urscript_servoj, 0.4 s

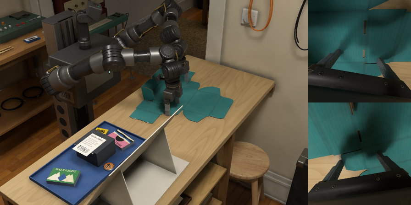R joints 123 -13 -129 51 -73 55 -36, 609 -11 865, 0 5 -100, -13 99 5, 101. L joints 133 21 -119 100 -70 34 160, 526 186 865, 6 -1 -100, 9 100 0, 110. Torso joints 456. Base. Camera 1381 -1245 1879, -48 67 -56, 82 57 -1
servoj([2.1542, -0.2272, -2.2490, 0.8833, -1.2694, 0.9676, -0.6306]) # right
rq_move(22) # right
servoj([2.3158, 0.3691, -2.0816, 1.7501, -1.2218, 0.5879, 2.7980]) # left
rq_move(0) # left
set_torso([0.456])
set_base([0.000, 0.000, 0.0000])

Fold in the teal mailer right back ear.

servoj([2.1678, -0.2546, -2.2939, 0.8413, -1.2590, 1.0318, -0.6491]) # right
rq_move(23) # right
servoj([2.3048, 0.3696, -2.0851, 1.7563, -1.2130, 0.5767, 2.7908]) # left
set_base([0.000, 0.000, 0.0007])
